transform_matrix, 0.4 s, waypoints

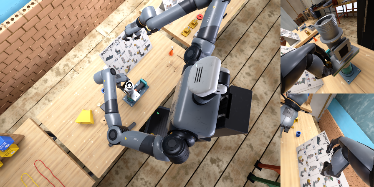R 470 -370 334, 0 0 -100, 94 34 1, 16, tips 17 24 108, 26 68 109, 6 44 75, -13 40 66. L 450 -98 186, -13 12 -99, 64 77 1, 21, tips 17 -29 123, 25 -67 124, 6 -65 124, -13 -40 60. Base. Camera 229 252 1302, 8 -28 -96, -96 -28 0
right matrix: -0.337 0.941 0.004 0.470 0.941 0.337 0.005 -0.370 0.003 0.006 -1.000 0.334; gripper: 0.016; thumb: 0.017 0.024 0.108; index: 0.026 0.068 0.109; middle: 0.006 0.044 0.075; ring: -0.013 0.040 0.066
left matrix: -0.758 0.640 -0.127 0.450 0.629 0.769 0.116 -0.098 0.172 0.008 -0.985 0.186; gripper: 0.021; thumb: 0.017 -0.029 0.123; index: 0.025 -0.067 0.124; middle: 0.006 -0.065 0.124; ring: -0.013 -0.040 0.060
base: 0.000 0.000 0.000

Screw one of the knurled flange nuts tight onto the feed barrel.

right matrix: -0.337 0.941 0.005 0.470 0.941 0.337 0.004 -0.370 0.002 0.006 -1.000 0.334; thumb: 0.017 0.023 0.108
left matrix: -0.985 -0.035 -0.170 0.449 -0.035 0.999 -0.004 -0.097 0.170 0.002 -0.985 0.186; thumb: 0.017 -0.029 0.124; middle: 0.006 -0.066 0.124; ring: -0.013 -0.040 0.066
